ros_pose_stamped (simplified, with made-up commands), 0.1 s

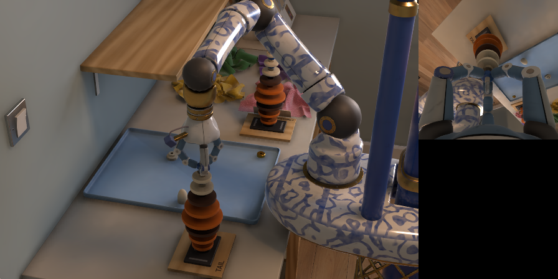R 343 256 271, 0 0 -100, 50 -87 0, 16, tips 0 -17 132, 14 7 131, -14 7 132. Base. Camera -99 1492 1184, 27 -80 -54, -95 -32 -1
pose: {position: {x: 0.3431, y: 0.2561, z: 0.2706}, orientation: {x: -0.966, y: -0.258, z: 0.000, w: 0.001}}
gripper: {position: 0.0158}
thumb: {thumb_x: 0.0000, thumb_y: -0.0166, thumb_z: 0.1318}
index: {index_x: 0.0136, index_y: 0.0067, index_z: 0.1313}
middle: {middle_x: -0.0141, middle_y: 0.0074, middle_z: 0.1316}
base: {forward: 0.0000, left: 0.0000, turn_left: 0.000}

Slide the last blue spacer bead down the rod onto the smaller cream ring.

pose: {position: {x: 0.3432, y: 0.2562, z: 0.2648}, orientation: {x: -0.966, y: -0.258, z: 0.000, w: 0.001}}
gripper: {position: 0.0010}
thumb: {thumb_x: 0.0000, thumb_y: -0.0098, thumb_z: 0.1277}
index: {index_x: 0.0048, index_y: 0.0023, index_z: 0.1253}
middle: {middle_x: -0.0045, middle_y: 0.0025, middle_z: 0.1256}
base: {forward: 0.0002, left: 0.0000, turn_left: 0.000}
